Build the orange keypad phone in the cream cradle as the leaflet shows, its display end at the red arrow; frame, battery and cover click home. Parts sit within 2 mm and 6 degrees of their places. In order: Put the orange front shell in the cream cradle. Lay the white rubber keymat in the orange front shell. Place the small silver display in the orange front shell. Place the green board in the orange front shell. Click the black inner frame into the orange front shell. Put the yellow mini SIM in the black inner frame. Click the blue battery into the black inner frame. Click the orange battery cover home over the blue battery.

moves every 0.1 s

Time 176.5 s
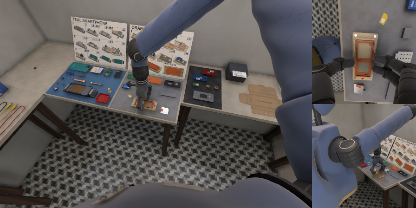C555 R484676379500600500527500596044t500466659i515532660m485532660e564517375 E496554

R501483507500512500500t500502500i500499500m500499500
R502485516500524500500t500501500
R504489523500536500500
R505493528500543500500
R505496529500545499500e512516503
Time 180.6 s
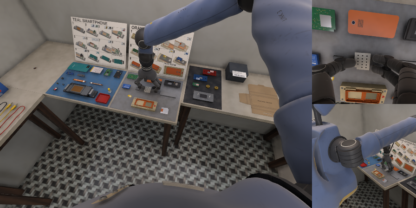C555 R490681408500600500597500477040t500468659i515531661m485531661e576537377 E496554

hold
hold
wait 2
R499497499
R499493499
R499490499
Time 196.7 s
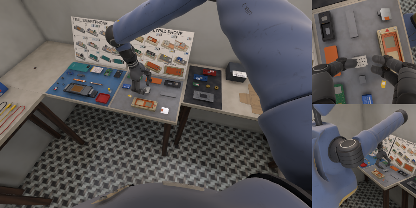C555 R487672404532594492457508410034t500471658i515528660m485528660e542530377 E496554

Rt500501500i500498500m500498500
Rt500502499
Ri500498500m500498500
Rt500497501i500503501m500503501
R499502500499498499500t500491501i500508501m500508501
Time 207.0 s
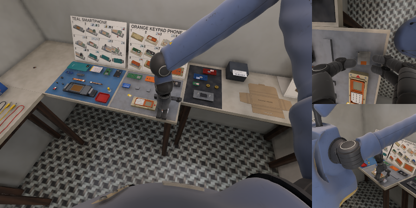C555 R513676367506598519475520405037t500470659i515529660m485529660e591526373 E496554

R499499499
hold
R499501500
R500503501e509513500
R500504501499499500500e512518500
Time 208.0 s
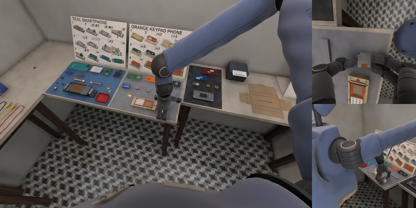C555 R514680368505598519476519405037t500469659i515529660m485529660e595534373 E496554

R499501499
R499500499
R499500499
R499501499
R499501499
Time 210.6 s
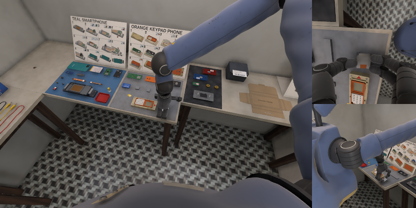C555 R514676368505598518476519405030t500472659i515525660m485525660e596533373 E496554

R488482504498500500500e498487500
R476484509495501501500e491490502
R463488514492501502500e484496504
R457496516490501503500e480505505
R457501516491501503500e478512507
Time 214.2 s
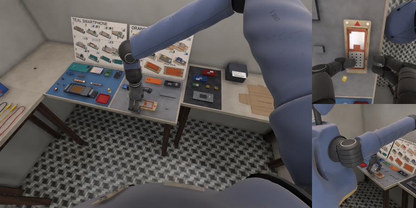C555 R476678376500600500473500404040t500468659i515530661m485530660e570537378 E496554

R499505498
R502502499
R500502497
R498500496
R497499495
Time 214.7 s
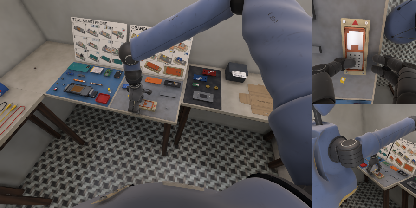C555 R476679375500600500473500404040t500468659i515530661m485530660e569539378 E496554

R498499495
R499499494
R499499495
R498498496
R499496499
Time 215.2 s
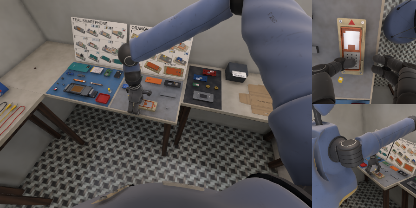C555 R475679373500600500473500404040t500468659i515530661m485530660e569539378 E496554

R501492507
R503489514
R504491518
R505495517
R503498511
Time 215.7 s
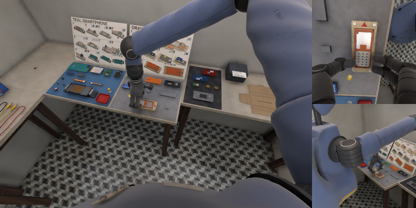C555 R478676381500600500473500404040t500468659i515530661m485530660e572537378 E496554

hold
hold
hold
R498486506500495500500t500497500i500504500m500504500
R496475515500488500500i500503500m500503500e498480498
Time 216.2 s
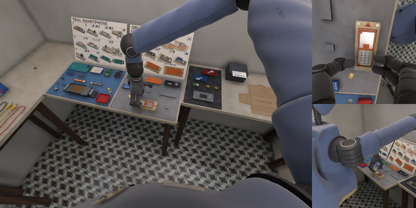C555 R477672383499600500478500402044t500466659i515532661m485532660e572536378 E496554

R492474531501476500500t500494506i500511511m500511511e489473497
R489482543500465499500t500488515i500517517m500517517e480476498
R488489550500460499500t500483516i500516514m500516514e472475497
R487493552501460500500i500510507m500510507e469478497
R488497551501459500500i500504502m500504502e468486497
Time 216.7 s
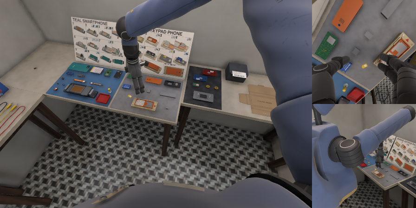C555 R472666407500600500541500409082t500448677i515553678m485553678e561522376 E496554

R488498552501458500500t500497500e466494498
R488502553501458500500e463499498
R487505554501457501500e458504498
R488507550501460501500t500499500e460510498
R491509538502469500500e472518500
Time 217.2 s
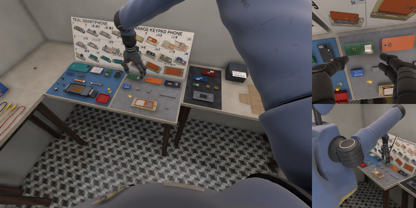C555 R467668434500600499592499461085t500446676i515553678m485553678e541521375 E496554

R495509523502480500500e485521502
R497506509e495516502
hold
R500499498501500500500
hold
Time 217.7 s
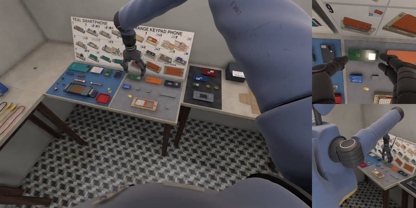C555 R466670438500600500596500473085t500445676i515553678m485553678e537525375 E496554

hold
R499504499
R500508499e501516503
R500510499e503521504
R500510499e503522504
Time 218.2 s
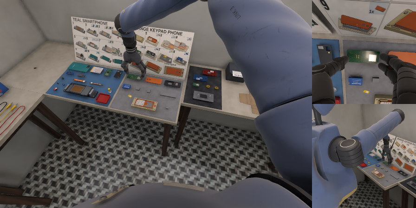C555 R466674439500600500596500473085t500445676i515553678m485553678e538529376 E496554

R499509499e501520503
R498508499e499517502
hold
R499500498
Rt500504500i500496500m500496500
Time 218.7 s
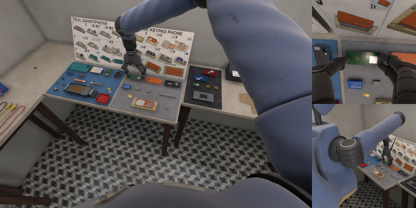C555 R466677438500600500596500473085t500446676i515553678m485553678e539534377 E496554

Rt500505500i500495500m500495500
Rt500505500i500495500m500495500
Rt500505498i500495498m500495498
Rt500503500i500498500m500498500
Rt500507500i500495500m500494500
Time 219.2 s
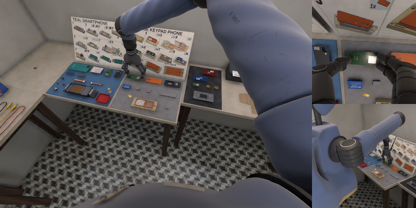C555 R466677438500600500596500473071t500453676i515546677m485546677e540534377 E496554

Rt500501499i500499499m500499499
hold
hold
hold
R499497499t500495502i500505502m500505502
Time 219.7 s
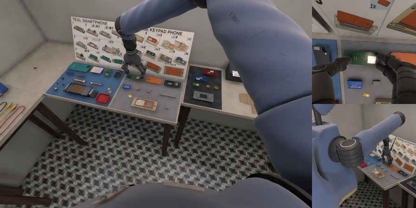C555 R466677438500600500596500473070t500453675i515545676m485545676e540534377 E496554

R499496499t500490502i500509502m500509502e500508501
R497496500500501500500e502514502
R496498501i500505500m500505500e497514501
R496499501500501500500e494509500
Re495506500
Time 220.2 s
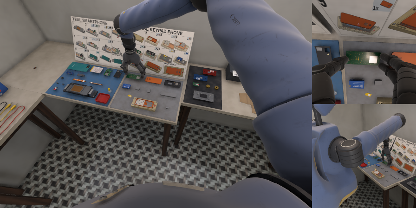C555 R465676439500600500596500472088t500444677i515554678m485554678e540537377 E496554

hold
hold
hold
R499499499
R499500498
R499501498
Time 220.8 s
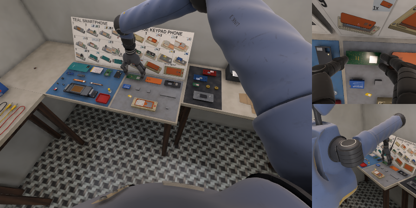C555 R465677439500600500596500472088t500444677i515555678m485555678e540537377 E496554

hold
R500500499
R500500499
hold
R499500499
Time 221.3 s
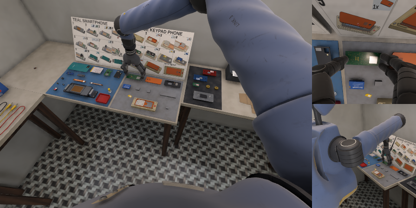C555 R465678439500600500596500472088t500444677i515555678m485555678e540538377 E496554

hold
R499500499
R499501499
hold
R500498499
hold
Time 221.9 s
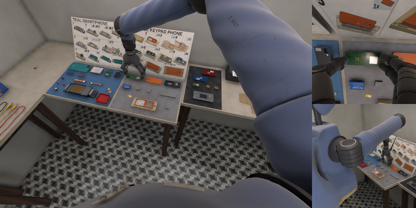C555 R465678439500600500596500472089t500444677i515555678m485555678e540538377 E496554

hold
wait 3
Rt500505500i500495500m500495500
hold
Rt500505500i500495500m500495500
Rt500505500i500495500m500495500
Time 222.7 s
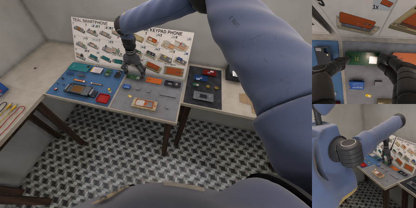C555 R465678439500600500596500472081t500448677i515551678m485551678e540538377 E496554

Rt500505499i500495500m500495500
Rt500499500i500495498m500495498
Rt500503500i500499500m500499500
R499498498t500506500i500498501m500498501
R499494498i500500501m500499501
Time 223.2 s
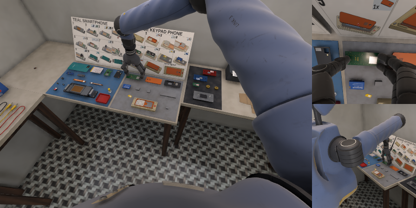C555 R465678439500600500596500472076t500450677i515549678m485549678e540538377 E496554

R500489497t500507499i500495500m500495500
R502479493
R505474483m500494499
R510477467
R515484455
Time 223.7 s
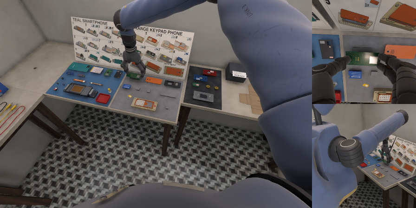C555 R467669432500600501596500472076t500450676i515549678m485549678e548529377 E496554

R517490450499499500500
R517495449
R516499448e525494499
R516500448e523493498
R517500448499499499500e523496498
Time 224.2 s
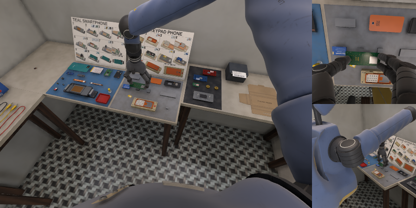C555 R476666405499600501596501472076t500450676i515549678m485549678e564523376 E496554

R517502448e522501499
R517505448e520502499
R515508453
R512510465
R507509478
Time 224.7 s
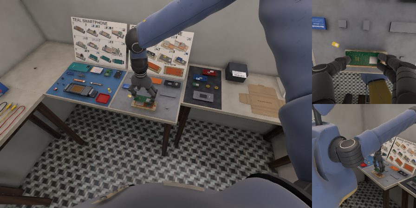C555 R484669382500600501596500473076t500450676i515549678m485549678e574523376 E496554

R502505490
hold
R499499499
hold
R500500499
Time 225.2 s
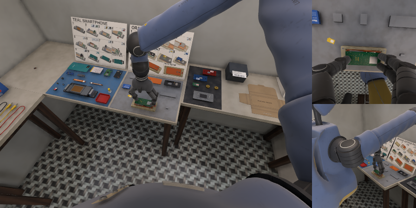C555 R485671379500600500596500473076t500450676i515549678m485549678e574524376 E496554

R499502499
R499504499
R499504499
R499503499
R499501499
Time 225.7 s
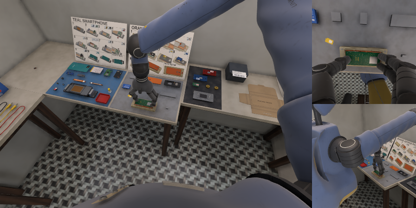C555 R485673379500600500596500473076t500450676i515549678m485549678e574526376 E496554

hold
R499499499
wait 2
Rt500504500i500497500m500497500
Rt500501500i500499500m500499500
Rt500499500i500501500m500501500
Rt500497500i500503500m500503500
hold
Rt500497500
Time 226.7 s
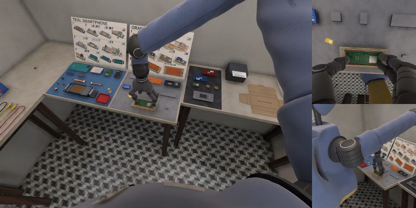C555 R485673379500600500596500473082t500447676i515551678m485551678e574526376 E496554

hold
Rt500499500
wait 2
R499497499
R500495500t500504500i500496500m500496500
R505494504500505500500t500511492i500488489m500488489
R512495510500512500500t500512489i500488488
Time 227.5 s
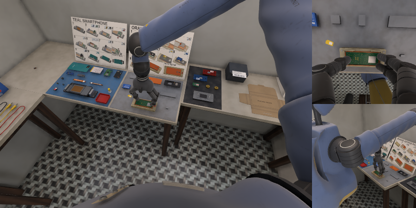C555 R486672381500600500595500468065t500455672i515542672m485542672e575525376 E496554

R525496522500525500500t500511486i500489485m500488485e528504497
R536497533500536500500t500504494i500496493m500496493e538507495
R544498541500544500500t500501497i500497494m500497494e545510493
R546499542500546500500i500499498
R545498542501546499500t500501498
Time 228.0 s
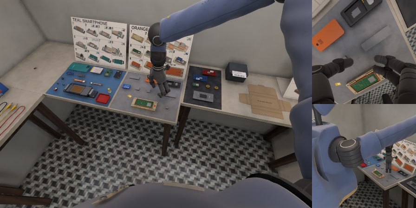C555 R504671397499600499558500419050t500461662i515534660m485534660e594529372 E496554

R545499542501546499500t500503497
R545502542501546500500t500502500i500499499m500499500e531516492
R544505541500545500500t500502502i500497499m500497499
R534506532501535499500t500501498i500501500m500500501
R522507520501523499500t500501497i500501500m500501500
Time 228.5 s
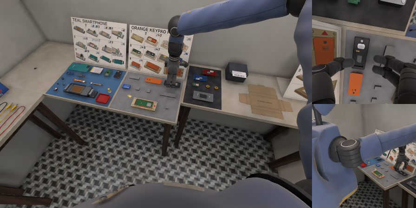C555 R528674419500600499480499402046t500465660i515533660m485533660e609537368 E496554

R509504509501511499500
R502500502
hold
hold
hold
hold
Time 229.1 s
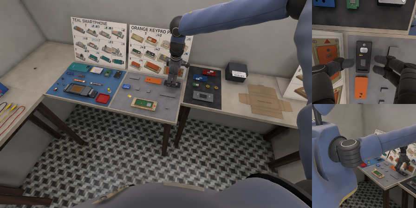C555 R530675420500600500474500404047t500465659i515534660m485534660e610539368 E496554

R499503500
R499508500
R499510500
R499509500
R499509500
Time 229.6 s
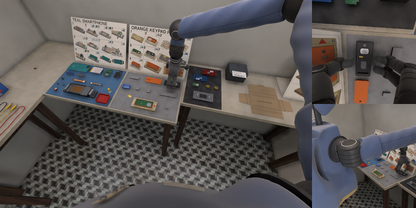C555 R530680421500600500474500403047t500465659i515534660m485534660e609542369 E496554

R500508499
R500504499
hold
hold
R498499498t500504500i500495500m500495500
hold
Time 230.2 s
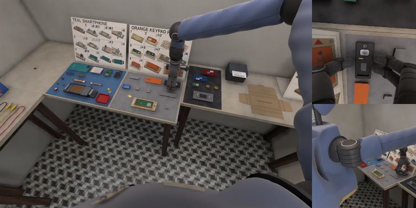C555 R530682421500600500474500403043t500467659i515532660m485532660e609543369 E496554

R499499499t500504500i500495500m500495500
Rt500505500i500495500m500495500
Rt500502500i500499500m500499500
Rt500504498i500497499m500497499
Rt500506497i500495498m500495498
hold
Rt500507497i500494498m500494498
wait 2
R499496499
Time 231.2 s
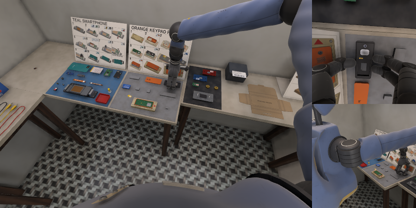C555 R530682421500600500474500403040t500468659i515530660m485530661e609543369 E496554

R499491498
R495482495e501490499
R489476490e500485499
R478477480500500500500e495488501
R469484470e488495504
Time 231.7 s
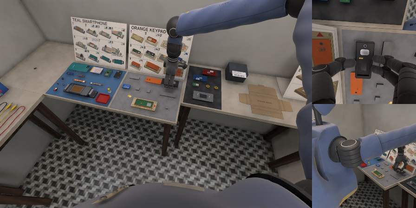C555 R524673415500600500474500403040t500468659i515530660m485530661e609538369 E496554

R463490466e484499506
R460494465e481501507
R460497463e478504508
R461499463e478505508
R460499463e476505508
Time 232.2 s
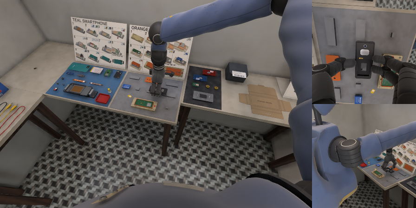C555 R503671397500600501474501404040t500468659i515530660m485530661e599537372 E496554

R461501463e474506508
R461503463e472509508
R462506465e470511508
R470509472e475513506
R480509482e483511504
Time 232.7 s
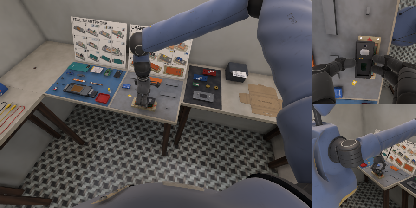C555 R486673381500600500474501403040t500468659i515530660m485530661e583540377 E496554

R490506490e493509502
Re500503501
hold
R500499499500500501500
hold
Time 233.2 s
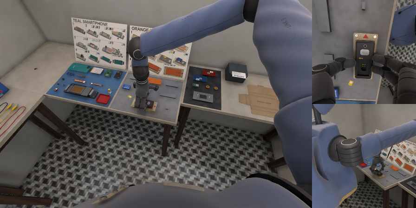C555 R484677379500600500474500404040t500468659i515530660m485530661e581544377 E496554

hold
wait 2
R498500499
R498502499
R498504499500500499500
R499503499
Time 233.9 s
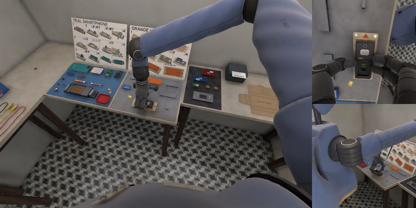C555 R484678379500600500474500403040t500468659i515530660m485530661e581545377 E496554

R499502499
R499502499
hold
R499501499
hold
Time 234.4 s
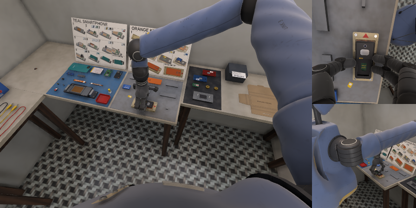C555 R484679379500600500474500403040t500468659i515530660m485530661e580546377 E496554

R499501499
R499502499
hold
R499499499
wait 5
Rt500504499i500496499m500496499
Rt500501500i500499500m500499500
Rt500499500i500501500m500501500
Rt500497500i500503500m500503500
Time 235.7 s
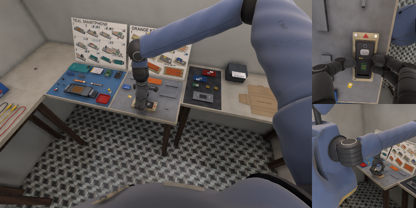C555 R484679379500600500474500403040t500468659i515530660m485530661e580546377 E496554

hold
hold
R499498499
hold
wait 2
R499497499
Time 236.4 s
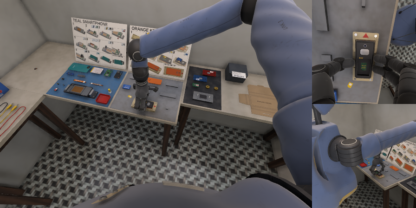C555 R484679379500600500474500403045t500465659i515533661m485533661e580546377 E496554

R498494500t500502499i500495499m500495499
R494488503500502500500t500510499i500487499m500487499
R488484507500505500500t500510500i500488500
R476485517500511500500t500505500i500498500m500498500
R465490525500517500500t500502499i500499499m500499499
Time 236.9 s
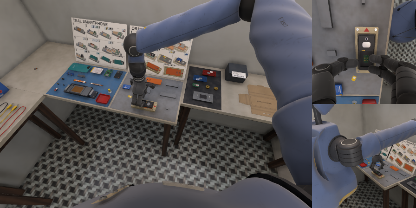C555 R479674383500600500466500406026t500474659i515522660m485522660e576544378 E496554

R457498530500520500500t500499500i500496500m500497500
R457506530501519500500t500502500e458514503
R466511524501515500500t500504501e465513502
R477512515501510500500t500505500m500498500e474513502
R489508506501505500500t500503499i500497499m500498499
